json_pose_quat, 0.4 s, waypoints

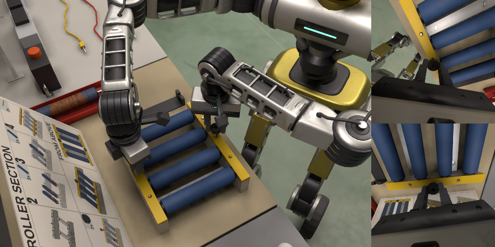R 520 -241 110, 0 0 -100, 37 93 0, 27. L 327 -136 110, 0 0 -100, 42 -91 0, 27. Camera 803 134 842, -48 -37 -79, -55 83 -5
{"right": {"position": [0.520, -0.241, 0.110], "rotation": [0.001, -0.187, -0.982, 0.001], "gripper": 0.027}, "left": {"position": [0.327, -0.136, 0.110], "rotation": [0.002, -0.977, -0.212, 0.002], "gripper": 0.027}}

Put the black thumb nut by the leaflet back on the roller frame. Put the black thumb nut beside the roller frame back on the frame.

{"right": {"position": [0.520, -0.241, 0.099], "rotation": [0.001, -0.012, -1.000, 0.001], "gripper": 0.017}, "left": {"position": [0.327, -0.135, 0.099], "rotation": [0.000, -0.925, -0.380, 0.001], "gripper": 0.017}}
